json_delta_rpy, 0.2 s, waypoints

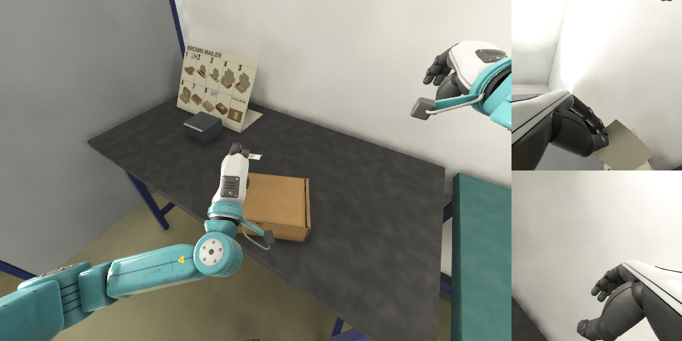R 527 -285 1202, 60 -16 -79, 76 -21 62, 43, tips 15 18 125, 21 76 125, 4 76 125. L 498 60 1049, 93 -2 -37, -37 -1 -93, 0, tips 15 -41 124, 21 -51 124, 5 -53 125. Base. Head 4 46. Camera 144 6 1375, 69 5 -72, 7 -100 0

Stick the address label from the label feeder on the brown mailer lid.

{"right": {"position": {"x": 0.2, "y": -0.1, "z": -0.2}, "thumb": {"thumb_x": -0.2, "thumb_y": 0.6, "thumb_z": 0.2}}, "left": {"position": {"x": -5.6, "y": -41.3, "z": -28.5}, "rotation": {"roll": 0.5, "pitch": -5.5, "yaw": -3.0}, "thumb": {"thumb_x": 0.9, "thumb_y": -8.8, "thumb_z": -2.5}, "index": {"index_x": -0.9, "index_y": 7.7, "index_z": -3.3}, "middle": {"middle_x": 0.1, "middle_y": 3.5, "middle_z": -1.7}}, "base": {"forward": 0.1, "left": 0.1, "turn_left": 0.0}, "head": {"pan": 0.0, "tilt": -0.1}}
